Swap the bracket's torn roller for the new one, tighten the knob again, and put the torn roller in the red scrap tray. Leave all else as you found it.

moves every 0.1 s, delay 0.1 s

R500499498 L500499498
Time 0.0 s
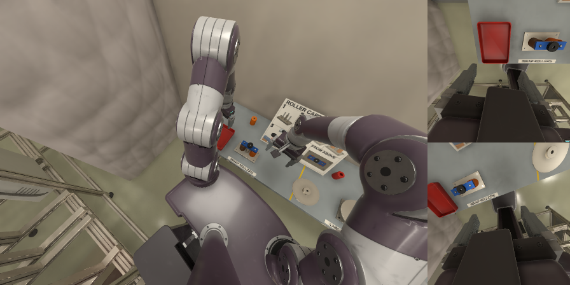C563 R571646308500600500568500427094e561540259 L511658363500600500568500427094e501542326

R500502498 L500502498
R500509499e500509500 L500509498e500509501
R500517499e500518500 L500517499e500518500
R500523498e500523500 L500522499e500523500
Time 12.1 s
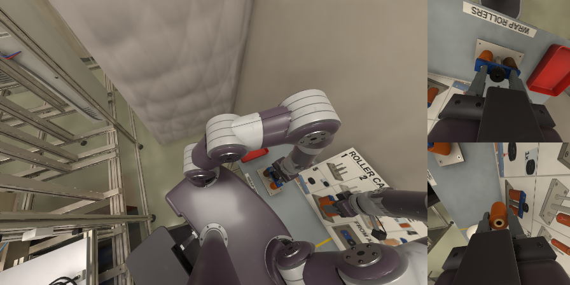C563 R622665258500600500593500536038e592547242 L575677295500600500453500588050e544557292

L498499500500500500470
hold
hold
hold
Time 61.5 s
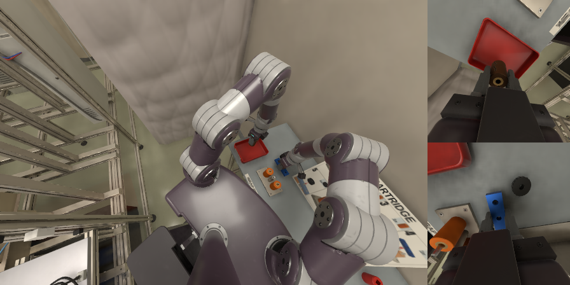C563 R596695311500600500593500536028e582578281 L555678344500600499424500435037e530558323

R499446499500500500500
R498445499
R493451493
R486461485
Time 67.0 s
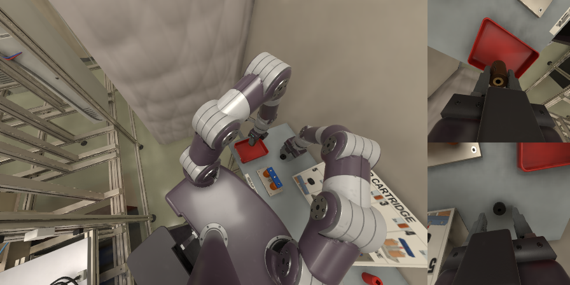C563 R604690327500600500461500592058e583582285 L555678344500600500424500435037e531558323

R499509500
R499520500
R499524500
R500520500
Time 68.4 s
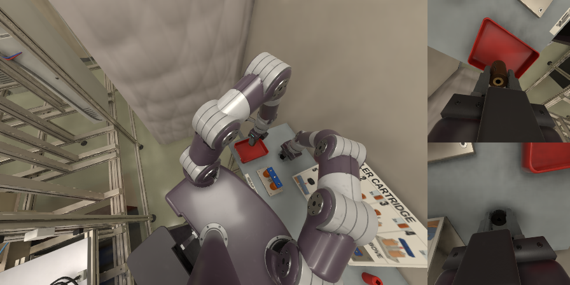C563 R604700328500600500461500592033e584590287 L555678344500600500424500435037e531558323

R500477499
R500463499
R499453498
R498448497
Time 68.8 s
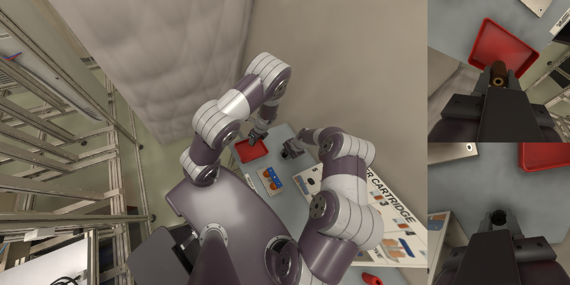C563 R604692328500600501461499592033e583583285 L555678344500600500424500435037e531558322

R496448495499499500500
R490457486499495500500
R482469476499491501500
R474483465499488501500
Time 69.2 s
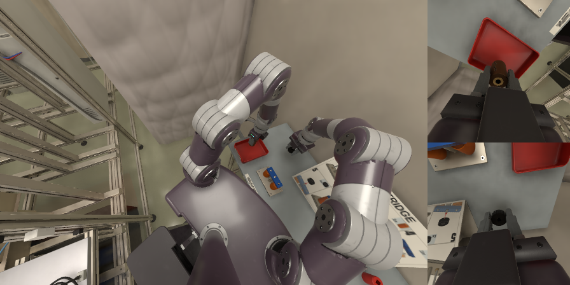C563 R602671325501600501459499591033e580567278 L555678344500600500424500435037e531558323

R468492458499486500500
R466497455499485500500
R466498455499484501500
R469499458499485501500
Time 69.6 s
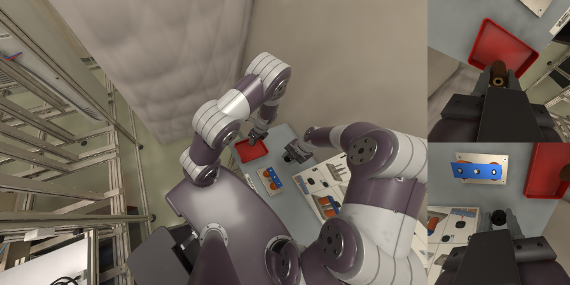C563 R590667309501600501442500581033e573555269 L555678344500600500424500435037e531558323

R473500463499488501500
R480503474499491500500
R488507484499494500500
R494510492
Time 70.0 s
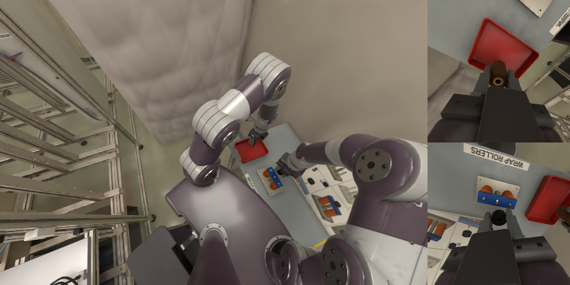C563 R579667295501600501428500570033e567550262 L555678344500600500424500435037e531558323

R497511496
R499507498
hold
hold
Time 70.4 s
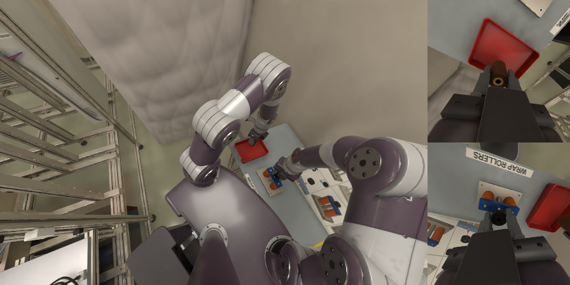C563 R577672293500600500427500568033e567552264 L555678344500600500424500435037e531558323

hold
hold
hold
R499504499
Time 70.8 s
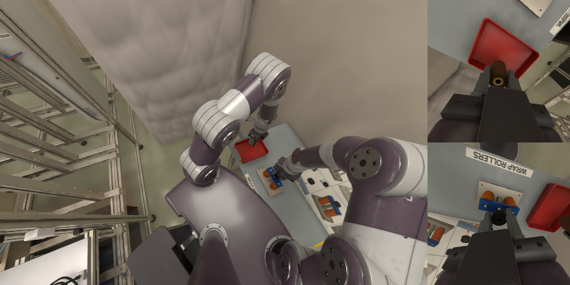C563 R577671293500600500427500568033e567552264 L555678344500600500424500435037e531558323

R499508499
R499511499
R499512499501503500500
R499507499501523500500
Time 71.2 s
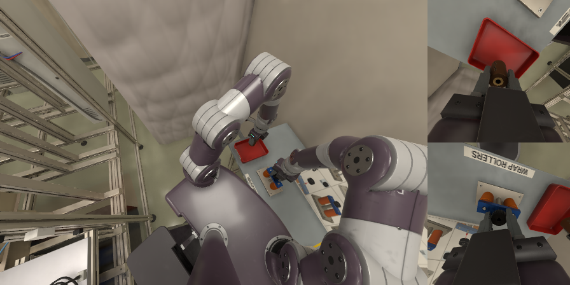C563 R577675293500600500427500568033e568554266 L555678344500600500424500435037e531558323

R500502499500544500500e502501505 Le499500500
R500500499500554501500
R500500499501556500500
R500500499500556500500
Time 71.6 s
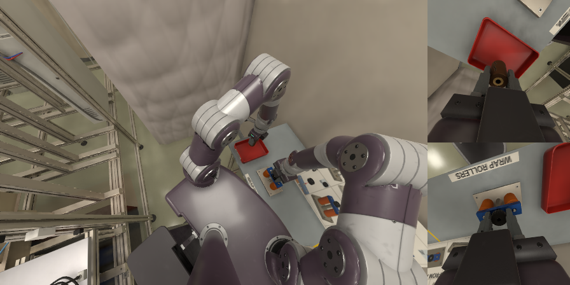C563 R577677293500600500482500598033e569555268 L555679344500600500424500435037e531559323

R500500499500556501500
R500500499501556500500
R500500499501556500500
R500500499501556500500
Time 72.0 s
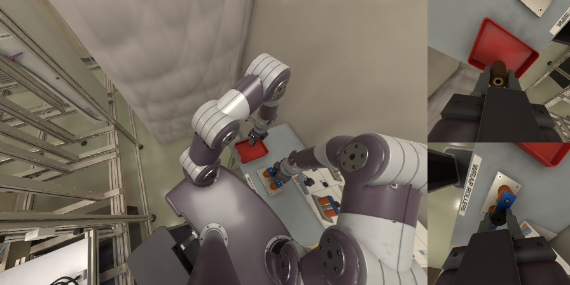C563 R577677293500600500560500580033e569555268 L555679344500600500424500435037e531559323

R500500499501556500500
R500500499501557500500
R500500499501557500500
R500500499501556500500
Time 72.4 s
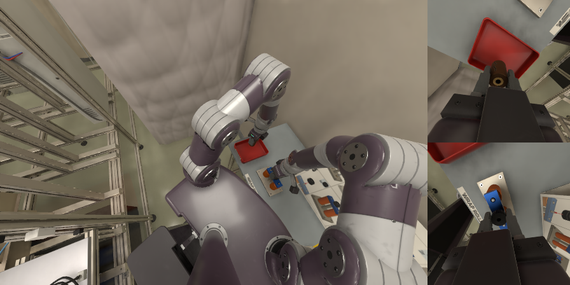C563 R577677293500600500600500508033e568556268 L555679344500600500424500435037e531559323

R500500499500556500500
R500500499500556500500
R500500498501556500500
R500500498501556500500
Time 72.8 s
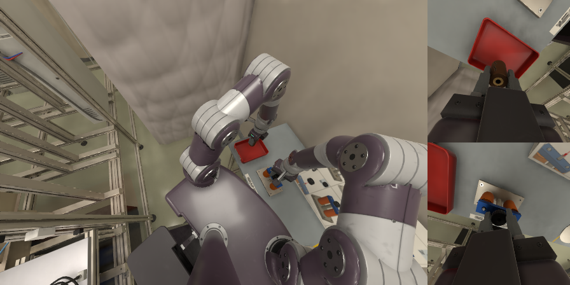C563 R577677293500600500573500432033e569556268 L555679344500600500424500435037e531559323

R500500498500556501500
R500500499500556501500
R499500499501556500500
R499500499501556500500
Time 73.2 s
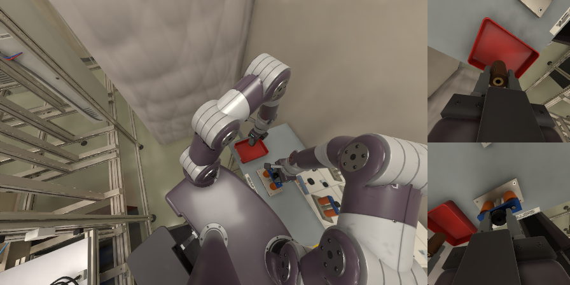C563 R577677293500600500499500400033e569556268 L555679344500600500424500435037e531559323

R499500499501556500500
R499500499501556500500
R499500499501557500500
R499500499501556500500
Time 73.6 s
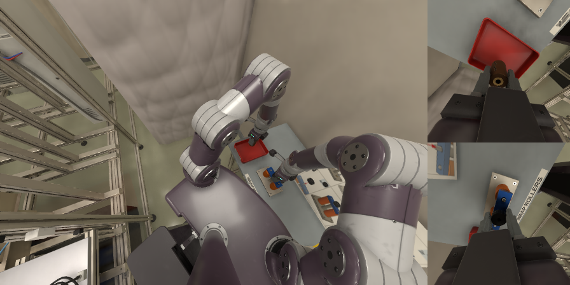C563 R577677293500600500425500433033e569556268 L555679344500600500424500435037e531559323

R499500499500553500514
R499500499500533500510
R500499499501512500500
R500499499
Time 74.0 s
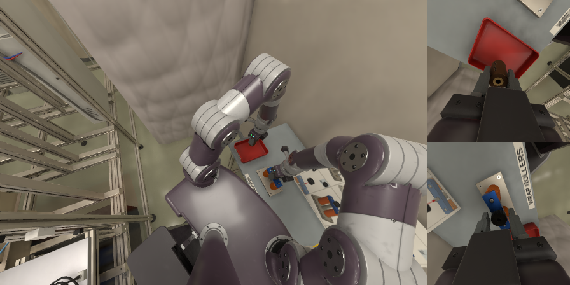C563 R577678293500600500401500488043e569556268 L555679344500600500424500435037e531559323

hold
hold
hold
R499499499500477500500
R499499499500454500500
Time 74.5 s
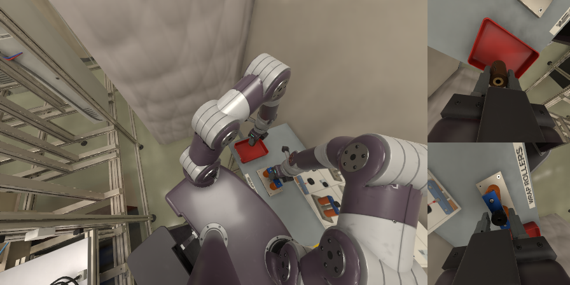C563 R577677293500600500401500488043e569556268 L555679344500600500424500435037e531559323

R500499499500444499500
R500499499500444499500
R499499499500444500500
R499499499500444500500
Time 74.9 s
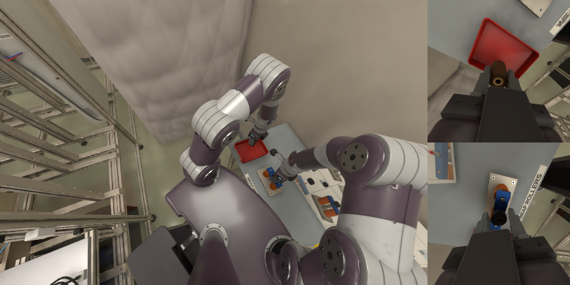C563 R577677293500600500435500424043e568556268 L555679344500600500424500435037e531559323

R500499499500444500500
R500499499500444500500
R500500499500444500500
R500500499500444500500
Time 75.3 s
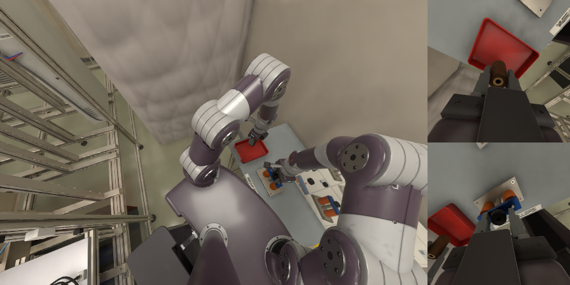C563 R577677293500600500513500401043e569555268 L555679344500600500424500435037e531559323

R500499499500444500500
R499499499500444499500
R499499499500444499500
R499499499500444500500
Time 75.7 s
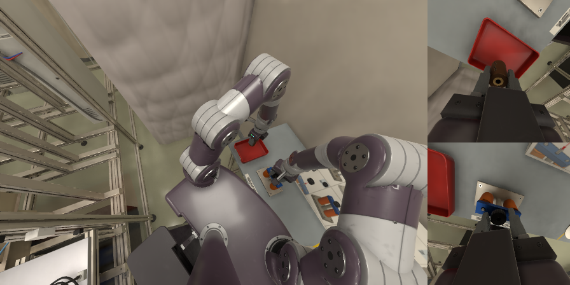C563 R577677293500600500582500443043e569556268 L555679344500600500424500435037e531559323

R500499499500444500500
R500499499500444500500
R500499499500444499500
R500499499500444499500
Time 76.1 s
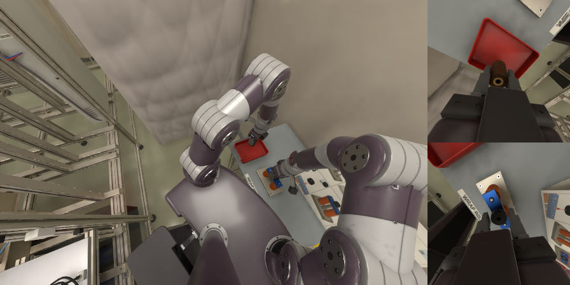C563 R577677293500600500598500522043e569555268 L555679344500600500424500435037e531559323

R499499499500444500500
R499500499500444500500
R500500499500444499500
R500499499500443499500
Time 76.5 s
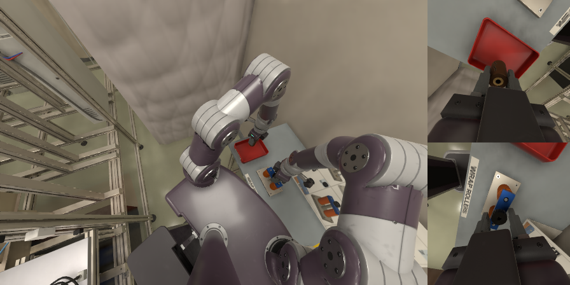C563 R577677293500600500549500587043e569556268 L555679344500600500424500435037e531559323

R499499500500444500500
R499499499500444500500
R500499499501444500500
R500499499501448500500
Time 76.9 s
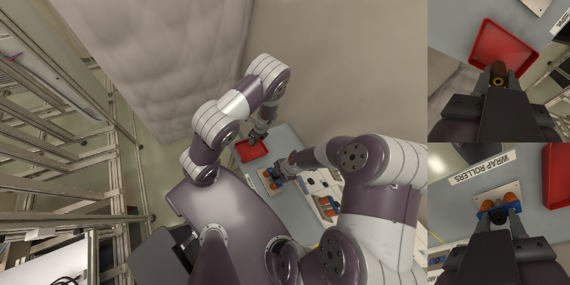C563 R577677293500600500468500595043e568556268 L555679344500600500424500435037e531559323

R500499499500468500500
R499499499500488500500
hold
R500500499500500500477
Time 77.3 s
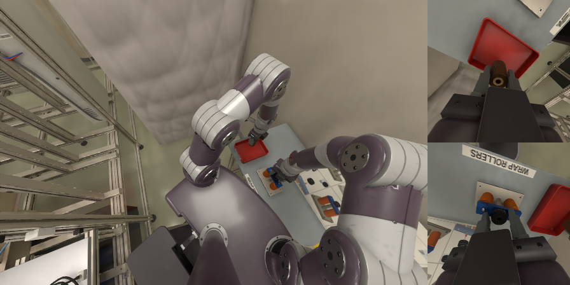C563 R577677293500600500426500568043e569555268 L555679344500600500424500435037e531559323

hold
R500499499
hold
R500499499500504500500
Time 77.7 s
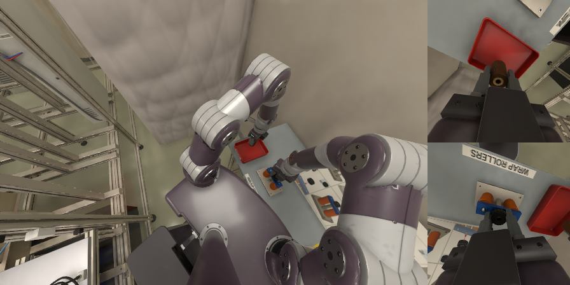C563 R577677293500600500426500567033e569555268 L555679344500600500424500435037e531559323

R500499499500523500500
R500499499500544500500
R500499499500554500500
R500499499500556500500
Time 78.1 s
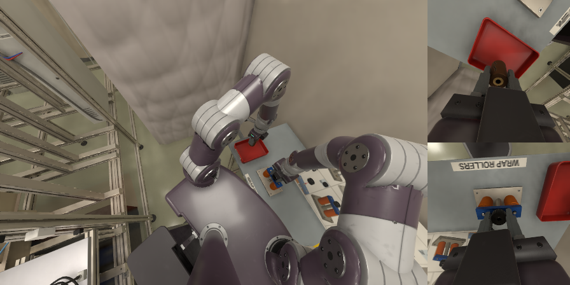C563 R577677293500600500462500592033e569555268 L555679344500600500424500435037e531559323

R500499499500556500500
R500499499500556500500
R500499499500557500500
R500499499500557500500
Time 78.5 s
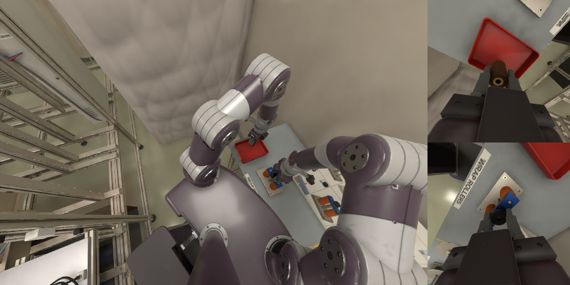C563 R577677293500600500542500591033e569555268 L555679344500600500424500435037e531559323

R500499499500556501500
R500499499500556501500
R500499499500556500500
R500499499500556501500
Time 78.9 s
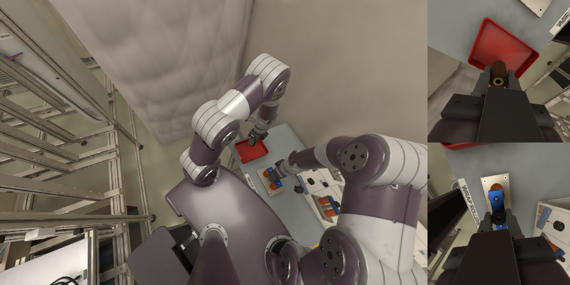C563 R577677293500600500596500529033e569556268 L555679344500600500424500435037e531559323

R500499499501556501500
R500499499501556500500
R500499499500556501500
R500499499501556501500
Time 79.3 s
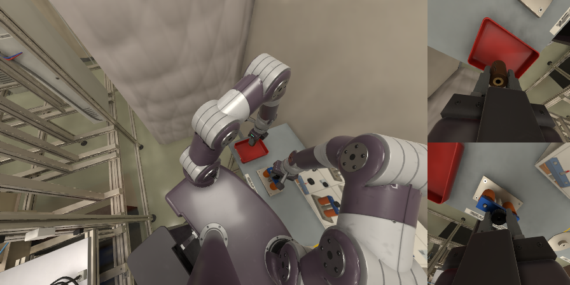C563 R577677293500600500586500449033e569556268 L555679344500600500424500435037e531559323

R500499499501556500500
R500499499501556500500
R500499499501556500500
R500499499501556500500
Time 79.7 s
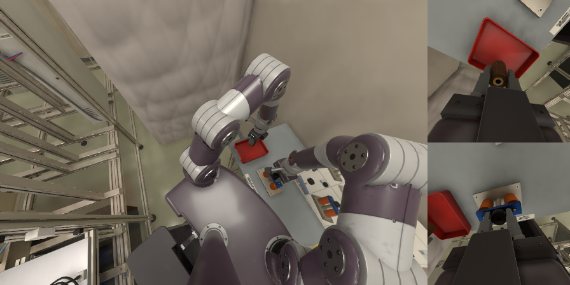C563 R577677293500600500519500402033e569556268 L555679344500600500424500435037e531559323

R500499499501556500500
R500499499501556500500
R500499499501556500500
R500499499501556500500
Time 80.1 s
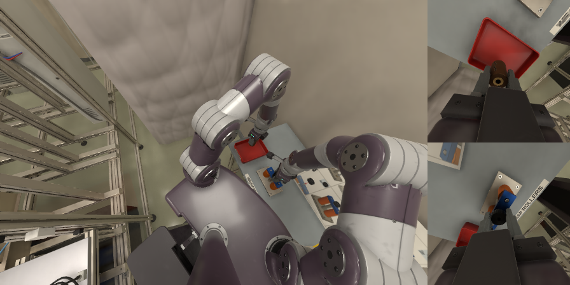C563 R577677293500600500441500420033e569556268 L555679344500600500424500435037e531559323

R500499499501556500500
R500499499501553500515
R500499499500533500510
hold
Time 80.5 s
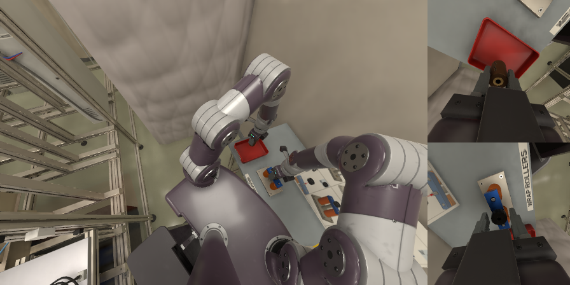C563 R577677293500600500401500484048e569556268 L555679344500600500424500435037e531559323

hold
R499500499
hold
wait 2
R500499499501477500500
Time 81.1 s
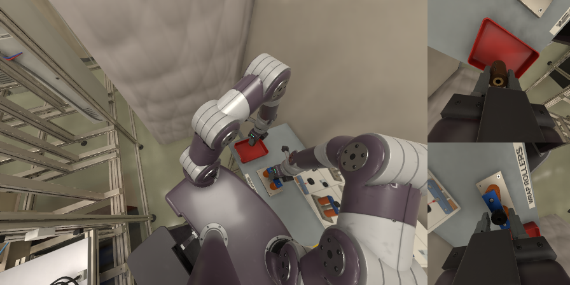C563 R577677293500600500401500488043e569556268 L555679344500600500424500435037e531559323

R500499499501454499500
R499499499500445499500
R499499499500444500500
R500499499500444500500
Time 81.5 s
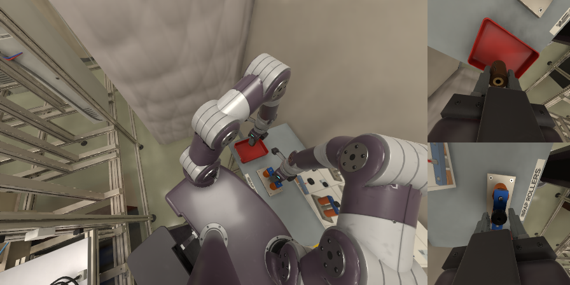C563 R577677293500600500428500431043e569556268 L555679344500600500424500435037e531559323

R500500499500444500500
R499500499500444500500
R499499499500444500500
R500499499500444499500
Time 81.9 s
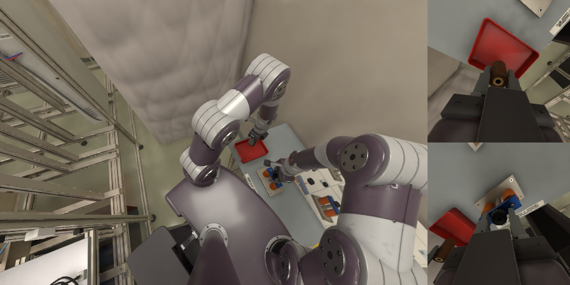C563 R577677293500600500502500400043e569556268 L555679344500600500424500435037e531559323

R500499499500444499500
R499499499500444500500
R499499499500444500500
R500500499500444500500
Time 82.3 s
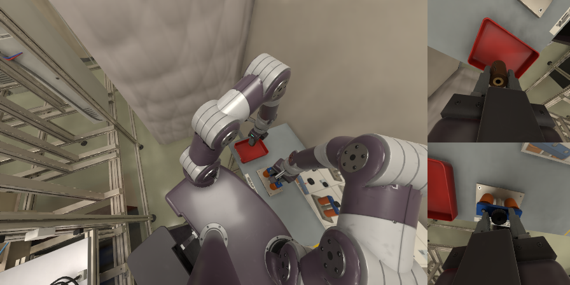C563 R577677293500600500576500435043e569556268 L555679344500600500424500435037e531559323

R500500499500444499500
R500499498500443499500
R499499499500444500500
R499499499500444500500
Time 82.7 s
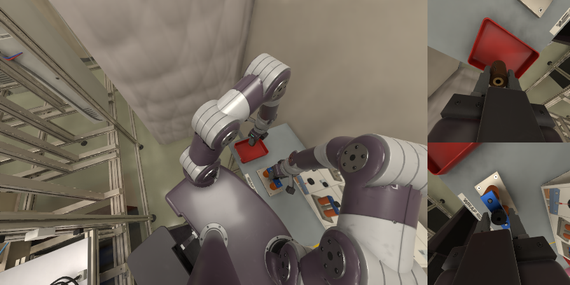C563 R577677293500600500599500512043e569556268 L555679344500600500424500435037e531559323

R500499499500444499500
R500499499500444499500
R500499499500444500500
R500500499500444500500
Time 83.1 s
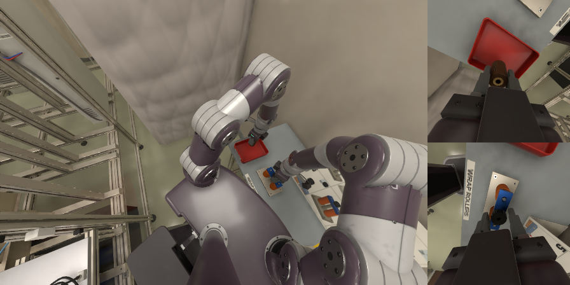C563 R577677293500600500557500582043e569556268 L555679344500600500424500435037e531559323

R500500499500444500500
R499499499500444499500
R499499499501444499500
R499499499501444500500
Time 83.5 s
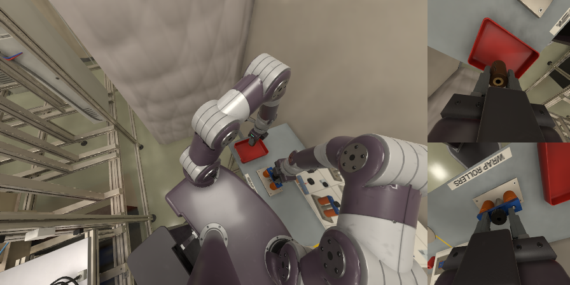C563 R577677293500600500478500598043e568556268 L555679344500600500424500435037e531559323

R500499499500448500500
R500499499500467500500
R500500499500488500500
hold
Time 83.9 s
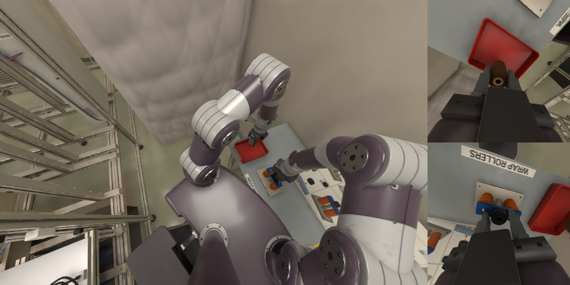C563 R577677293500600500427500568043e569556268 L555679344500600500424500435037e531559323

R499499499500500500477
hold
hold
hold
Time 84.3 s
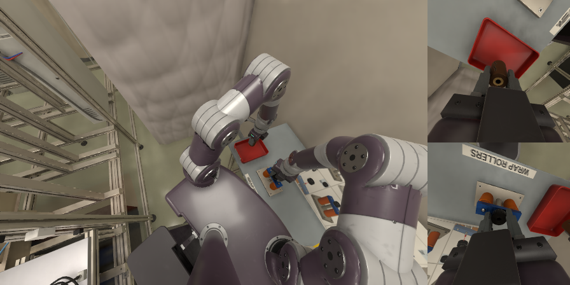C563 R577677293500600500426500567033e569556268 L555679344500600500424500435037e531559323

R500499499500504500500
R500499499500524500500
R500499499500544500500
R500499499500554500500
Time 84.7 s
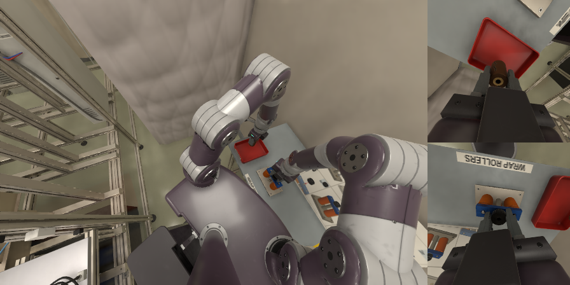C563 R577677293500600500444500583033e569556268 L555679344500600500424500435037e531559323

R500499499500556500500
R500499499500556500500 L500499499
R500499499500556500500
R500499499500556500500
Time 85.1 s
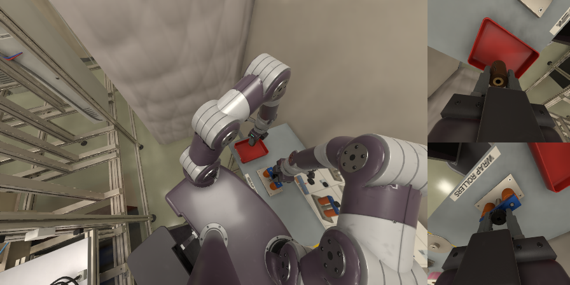C563 R577677293500600500523500597033e569556268 L555679344500600500424500435037e531559323

R500499499500557500500
R500499499500557500500
R500499499500556500500
R500499499501556500500
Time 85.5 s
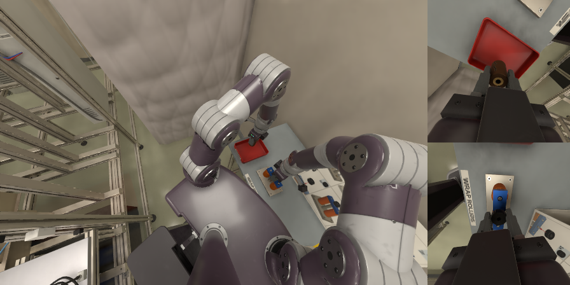C563 R577677293500600500588500548033e569556268 L555679344500600500424500435037e531559323

R500499499501556500500
R500499499500556500500
R500499499500556500500
R500499499501556500500
